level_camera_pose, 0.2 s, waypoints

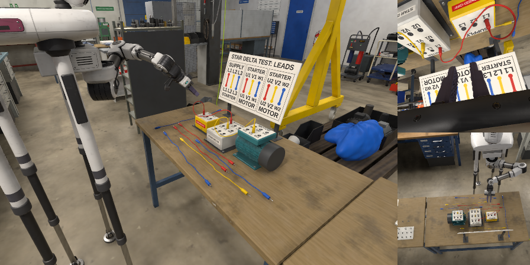R -21 353 1111, 60 74 29, -43 0 90, 21. Base. Camera 610, 0 47 88, 100 1 0
R495588528560574529457500590021 B500500500

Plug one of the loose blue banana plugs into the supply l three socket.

B485533499
